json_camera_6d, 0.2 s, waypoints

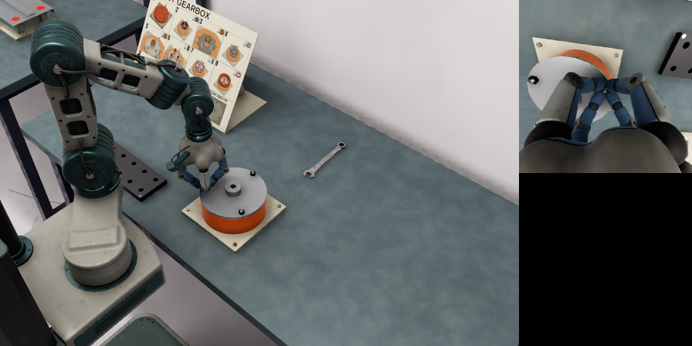R -136 22 1383, 0 69 72, -18 -71 68, 10, tips 0 -15 156, 13 0 156, 0 13 156, -14 0 156. Base. Camera 1966, 0 -69 -72
{"arm": {"position": [-0.136, 0.022, 1.383], "rotation": [-0.984, 0.129, -0.124, -0.179, -0.710, 0.681], "gripper": 0.010, "thumb": [0.000, -0.015, 0.156], "index": [0.013, 0.000, 0.156], "middle": [0.000, 0.013, 0.156], "ring": [-0.014, 0.000, 0.156]}, "base": [0.000, 0.000, 0.000]}

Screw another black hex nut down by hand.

{"arm": {"position": [-0.136, 0.024, 1.383], "rotation": [-0.936, -0.254, 0.245, 0.353, -0.674, 0.649], "gripper": 0.000, "thumb": [0.000, -0.013, 0.155], "index": [0.010, 0.000, 0.154], "middle": [0.000, 0.008, 0.154], "ring": [-0.011, 0.000, 0.154]}, "base": [0.000, 0.000, 0.000]}
